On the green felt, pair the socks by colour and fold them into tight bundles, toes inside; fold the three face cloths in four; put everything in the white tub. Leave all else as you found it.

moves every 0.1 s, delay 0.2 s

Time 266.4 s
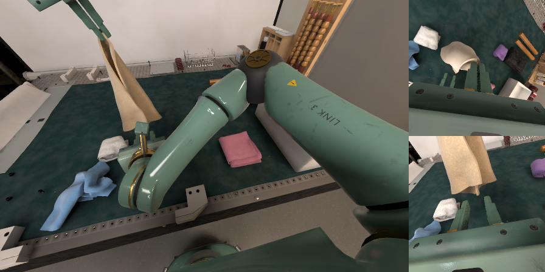C550 R451582320464533587592499539030e524532312 L443522340502589545579471554003e396505269

R499502511503501501500e505512503
R497502512502501501503e504511502
R495502512502501501500e504513502
R495502512502501501496e504515501
R496502511e504514501
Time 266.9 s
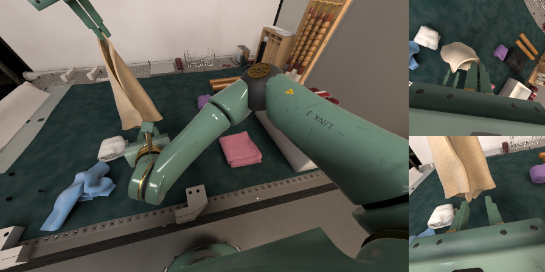C550 R451583325464529589593499538033e526537313 L443521340501589545579471554003e396505269

R497501510501500501490e504510501
R498501507e504508501
R499500504500500500482e503507500
R499500501e502505500
R499500501
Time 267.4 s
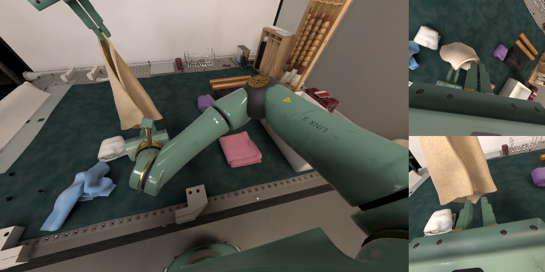C550 R449584330465527590593499537000e529544313 L443522340502589545579471554003e396505269

hold
hold
hold
hold
hold
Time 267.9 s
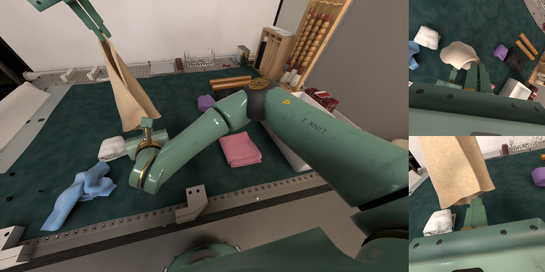C550 R448585331465527590593499537000e529545314 L443522340502589545579471554003e395505269

hold
hold
hold
hold
hold
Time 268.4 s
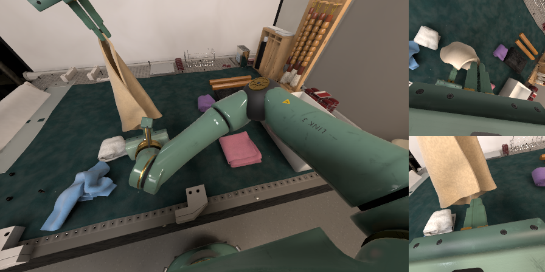C550 R448585331465527590593499537000e529545314 L443522340502589545579471554003e395505269

hold
hold
hold
hold
hold
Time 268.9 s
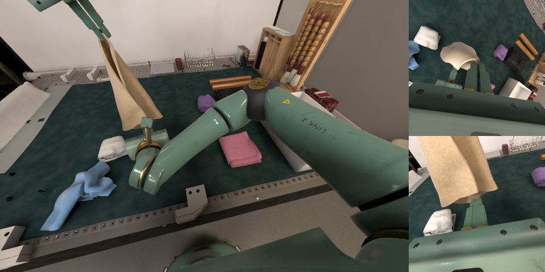C550 R448585331465527590593499537000e529545314 L443522340502589545579471554003e395505269

hold
hold
hold
hold
hold
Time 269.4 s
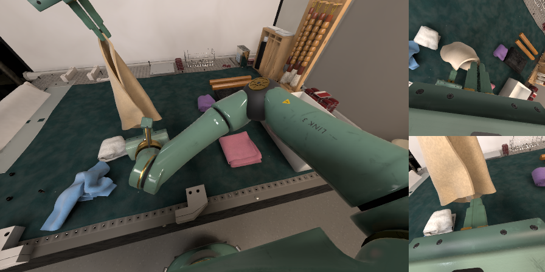C550 R448585331465527590593499537000e529545314 L443522340502589545579471554003e395505269

hold
R500500499502500501514
R500502498503500501526e501512499
R500503497504500501500e500517498
R500502497504500502500e501515498
hold
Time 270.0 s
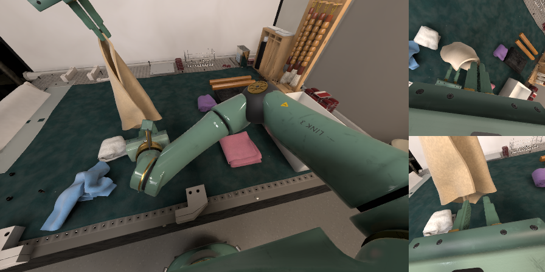C550 R448585330465523591593499536026e529548313 L443522340502589545579471554003e396505269

hold
hold
hold
hold
hold
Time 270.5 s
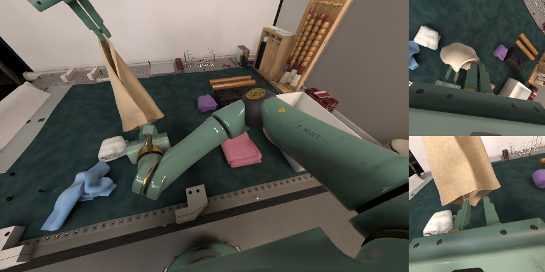C550 R448586330464521591593499537026e529550313 L443522340502589545579471554003e395505269

hold
hold
hold
hold
hold
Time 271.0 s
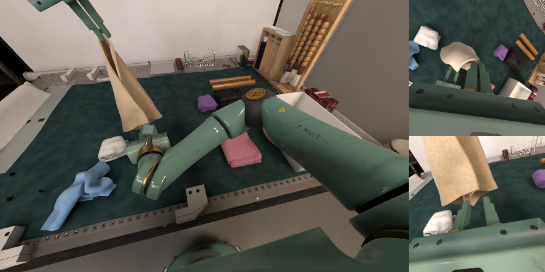C550 R448586330464521591593499537026e529550313 L443522340502589545579471554003e395505269

hold
hold
hold
hold
hold
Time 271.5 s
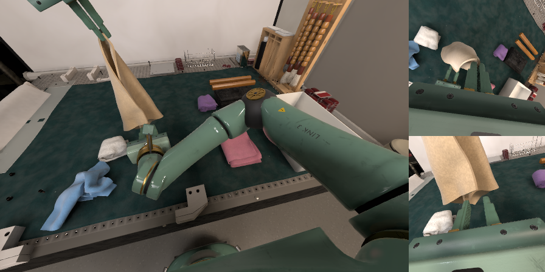C550 R448586330464521591593499537026e529550313 L443522340502589545579471554003e395505269

hold
hold
hold
hold
R501499495500500500504e501507500
R501498491500500500508e502513499
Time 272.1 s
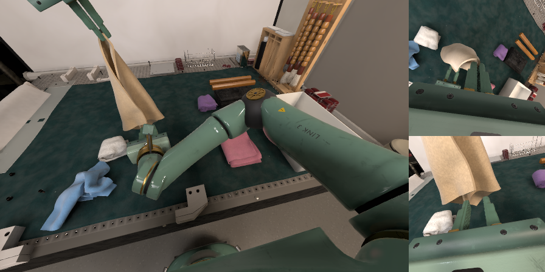C550 R448586330464521591593499537026e529550313 L443522340502589545579471554003e395505269

R502498489e502516497
R502498489500500500504e502515497
R502498489e501515496
R501498490e501515496
R501498494
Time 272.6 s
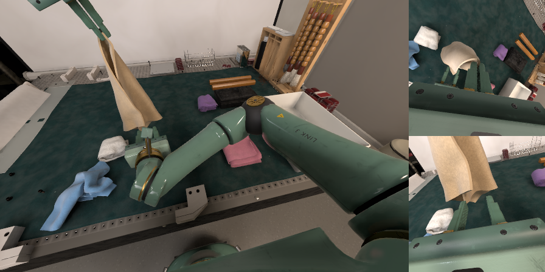C550 R449585325464521591593499537038e530557312 L443522340502589545579471554003e395505269

hold
hold
hold
hold
hold
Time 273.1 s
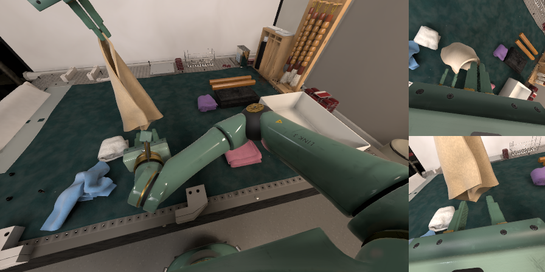C550 R449584323464521591593499537038e531560311 L443522340502589545579471554003e396505269

hold
hold
hold
hold
hold
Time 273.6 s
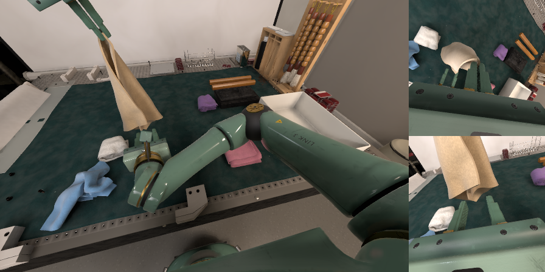C550 R449584323464521591593499537038e531560311 L443522340502589545579471554003e396505269

hold
hold
hold
hold
hold
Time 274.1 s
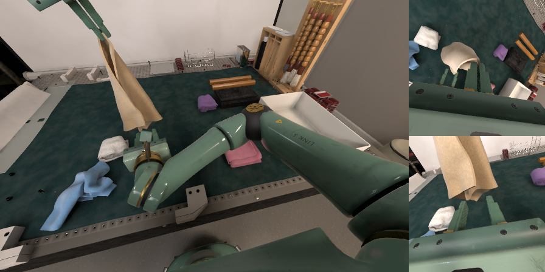C550 R449584323464521591593499537038e530560311 L443522340502589545579471554003e396505269

hold
hold
hold
hold
hold
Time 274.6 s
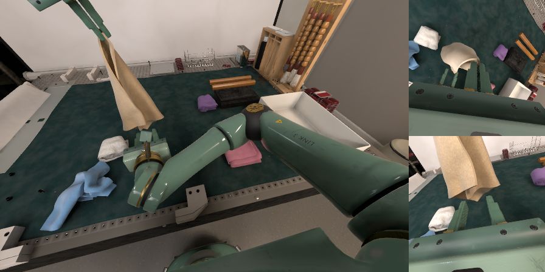C550 R449584323464521591593499537038e531560311 L443522340501589545579471554003e396505269

R504499496500497500500
R507499493500494500500
R509498492499492500500
R509498492499492499500
R509497493499492499500
R508497494499493499500e513484507
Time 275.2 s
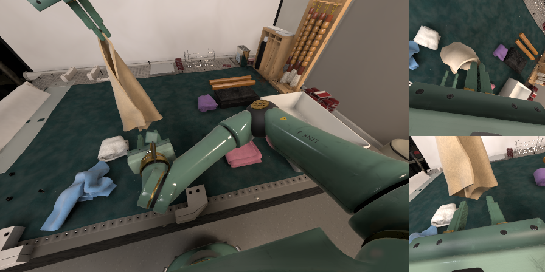C550 R452584321456522587589500545038e536556314 L443522340502589545579471554003e395505269

R507497497499493500500
R506497498499492500500
R506496499499492499500
R506495500499492499500
R506494501499491499500
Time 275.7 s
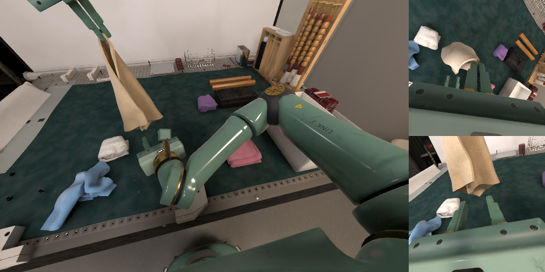C550 R456583319445524580582500557038e543548317 L443522340502589545579471554003e395505269

R506494501499491499500e516475504
R507494501499492499500e516475503
R507494500499492499500
R506494500499491499500
R506494500499491499500
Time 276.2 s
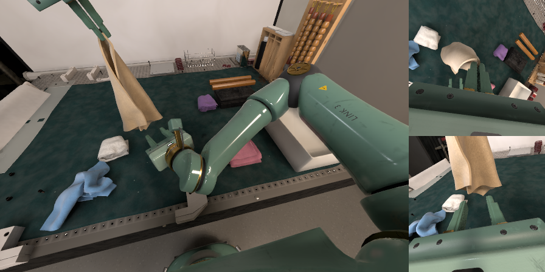C550 R459580319434526570573499568038e552536319 L443522340502589545579471554003e396505269

R505493500499491499500
R504493499499491499503e517479498
R503493499499490499500e517479497
R503493499500490499497e515483496
R502495499500491499500e515487497
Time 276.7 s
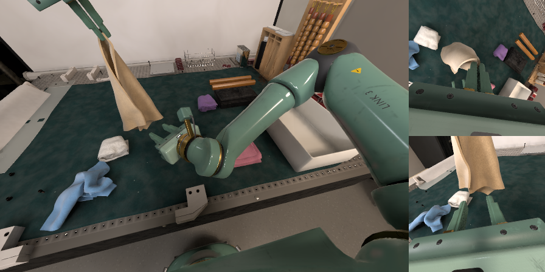C550 R462577319424529558561499579041e561526318 L443522340502589545579471554003e395505269

R501495498499491499494e512488496
R499495499499491500500e513489497
R498494500500491500500
R497495502500490499500
R496495503500490499500
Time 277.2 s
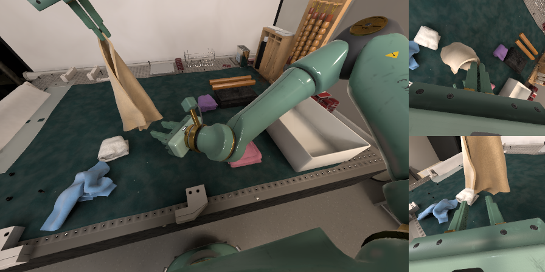C550 R462574319416530545547500588035e568520317 L443522340502589545579471554003e395505269

R495496504500490499500
R495496505500490499497
R493496506500490500500
R492496505500491500500
R495498503499494500500
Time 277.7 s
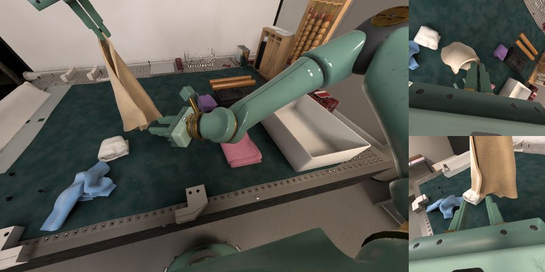C550 R460572321410531529530499595032e572519316 L443521340501589545579471554003e396505269

hold
R500499500500500500500
hold
hold
R495502500
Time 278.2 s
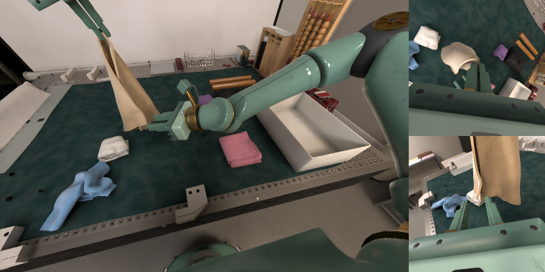C550 R458571322408531523523499597032e572520316 L443521340501589545579471554003e395505269

R489504501
R487505501e485502503
R488504501500500500503
R490503501
R492502501500500500495
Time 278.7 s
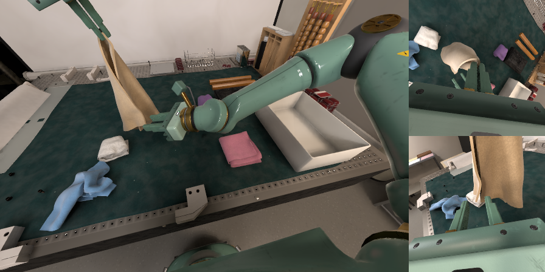C550 R454573323408531523523499597032e567521317 L443522340501589545579471554003e396505269

R494502501
R495501501500500500489
R497500500
R498500500
hold
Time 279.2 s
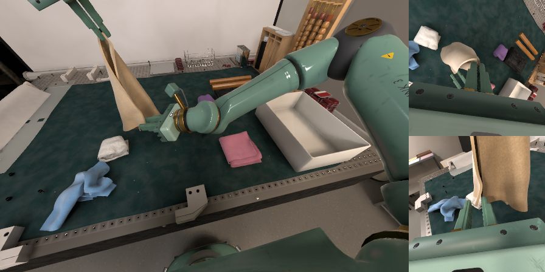C550 R450574324408531522523499597019e564522317 L443521340501589545579471554003e396505269

R500499500500500500481
hold
hold
hold
hold
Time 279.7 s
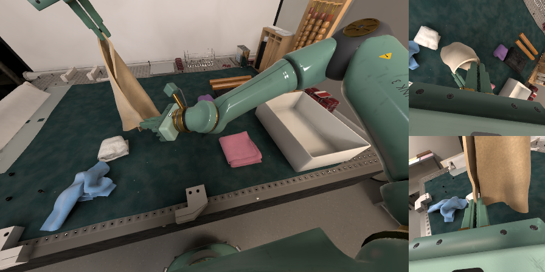C550 R450574324408532522523499597003e564522318 L443521340501589545579471554003e396505269

hold
hold
hold
hold
hold
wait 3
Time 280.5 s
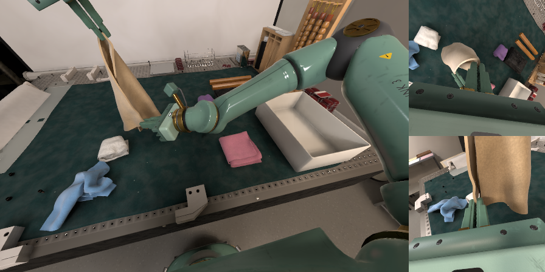C550 R450574324408532522523499597003e564522317 L443521340501589545579471554003e396505269

R501499499 L500499499500501500500
R508495499501499497500 L499499497500505502500
R516490499501498494500 L498500494500509504500
R520488498501498492500 L498500492499511505500
R520488498501498492500 L499500492499512506500
R519489498502498492500 L499500493499513506500
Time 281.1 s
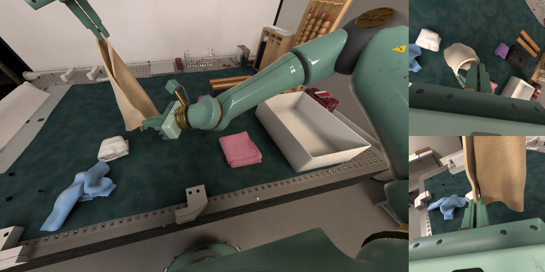C550 R454572324409536521522497598003e567514315 L442522339502589545584474547003e394506268

R519489499502498493500 L499501492499513505500e496506500
R518488498501498493500 L499501492499513505500e497506501
R518488497501498492500 L499500492499512505500
R518489497501498492500 L500500492499512505500
R518489497501497492500 L500501491499513505500
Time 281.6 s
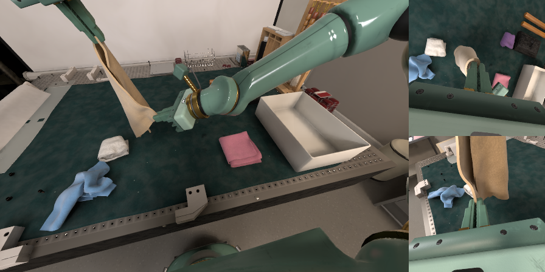C550 R464566323414547519518492598002e572499307 L442522335504590543595484527003e393508268

R518489497501497492500 L501501491499514505500
R518489498502498492500 L502501491499513505500
R517490498501498492500 L502501491499513505500
R516490498501498492500 L502502490499514505500
R516490498501497492500 L502503490499514505500
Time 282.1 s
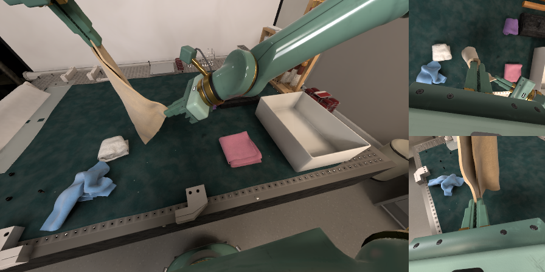C550 R473561322420557517513488598002e575489300 L442523331505591540599492507003e391509267

R516490497501497493500 L502503490499514505500
R516489497502498493500 L503504489499514504500
R516490498502498492500 L503504489499514504500
R516490498501498492500e502487482 L503505488499514504500
R516491497501498492500e505491485 L503506488499514504500
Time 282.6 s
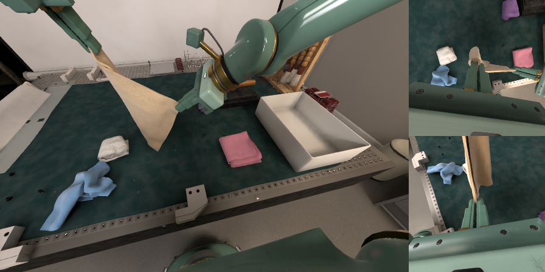C550 R482555321428568516506484599002e577477287 L443525326507593537598501479003e389511267

R516491498501498492500e507493487 L503507488498514504500
R516491498501497492500e506494489 L503507488498514504500
R515491497501497492500e506495490 L503507488499514504500e498509502
R514492496501497492500e506496490 L503507488499514503500
R513493496501497492500e507500494 L504507488499515503500
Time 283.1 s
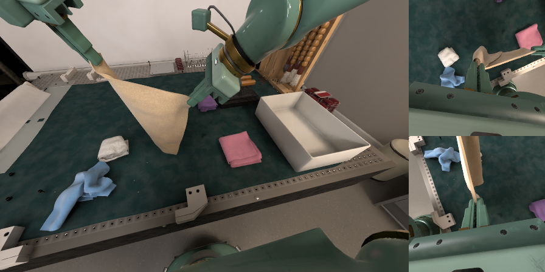C550 R490551320438577514500482598002e580474281 L444529320510594533589507455003e388515267

R513494497501497492500e510503498 L504507488499515504500
R514495498500498492500e511504501 L504507488500514504500
R514495497500498493500e510504501 L504508488500514503500
R513496496501497493500e508503500 L503508488499514503500
R512496496501497492500e506503500 L503508488499514503500
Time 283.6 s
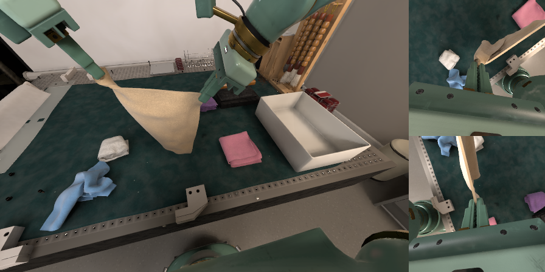C550 R498548319448585512493481598002e585475279 L446533314512595529574511434003e386519267

R512495496501497492500e504502500 L504509488500514503500e496505498
R512495496500497492500e503502499 L505509488500514502500e495502496
R511495495500497492500e502501499 L505508487500514502500
R511496496500497492500e501501500 L505509486500514503500
R511497497501497492500e500499500 L505509487500514503500
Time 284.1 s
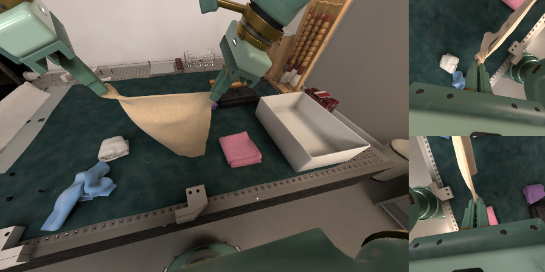C550 R504545317460591511485482597002e588476279 L448537308515596526554514417003e384521266

R511498496500497492500e499499500 L505510487500514502500
R511498496500497492500e498499500 L505510487500514502500
R510498497500497492500e498499500 L504509488500512502500
R506498498 L502505492500508502500
R503499499500499498500
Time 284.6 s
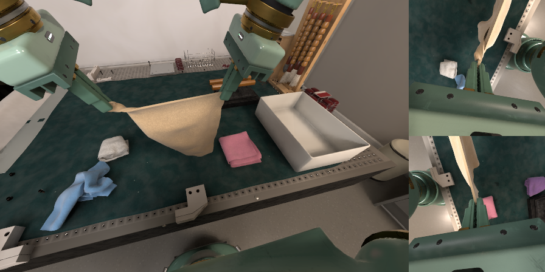C550 R510544316472596510478484596002e588476279 L451543301517596522532516407003e384526267

R501500499
hold
hold
hold
L500499499
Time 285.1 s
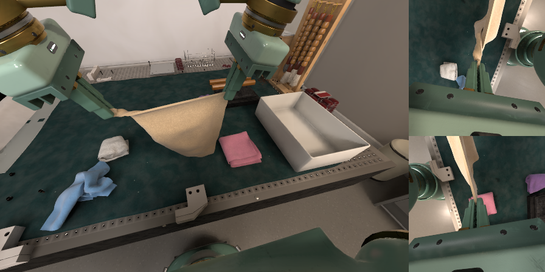C550 R511544315475596509476484596002e587476279 L451544300517596522527517405003e384527267

hold
hold
hold
hold
hold
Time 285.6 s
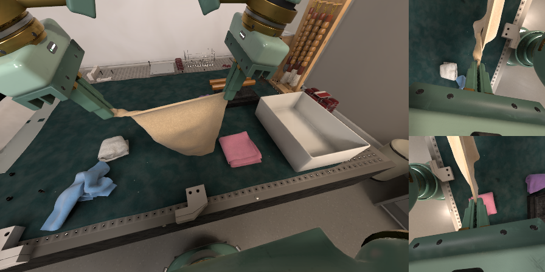C550 R511544315475596509476484596002e587476279 L451544300517596522527517405003e384527267

hold
hold
hold
hold
hold
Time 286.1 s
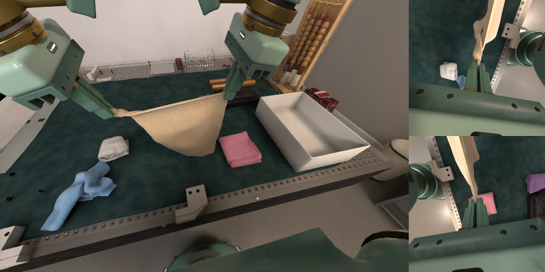C550 R511544315475596509476484596002e587476279 L451544300517596522527517405003e384527267

hold
R500500500500500499500 L501500501498493499500
Re501503504 L502500502496487497500
R500499501 L502499502496483497500
R500499501e503506506 L502499502496483497500
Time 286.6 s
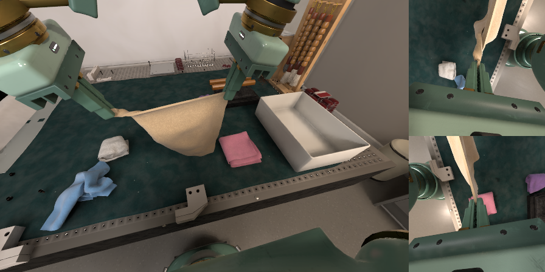C550 R510544315476597509476485596002e587476280 L452544300517596520535514407003e384526267

R499499501e502506507 L503499502497483497500
Re502506507 L503499501496483496500
R499499501499499499500 L502499502496483497500
R500499501e500504506 L502499502496483497500
R499499501e501506507 L503500502497483497500
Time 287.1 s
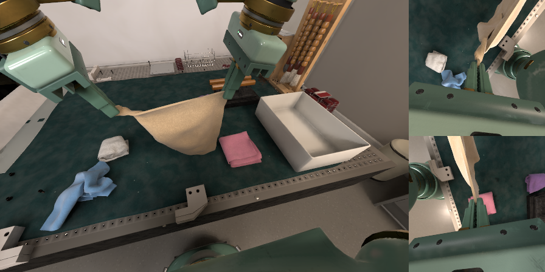C550 R510544316476597509476485596002e588478282 L453544301516597519562505422003e384522266

R499500501e502506506 L503500502497484497500
Re501505506 L502500501496484497500
R500499501 L502499501496483497500
R500499501e501505505 L502499501496483497500
R499500501e500506507 L502499502497484497500
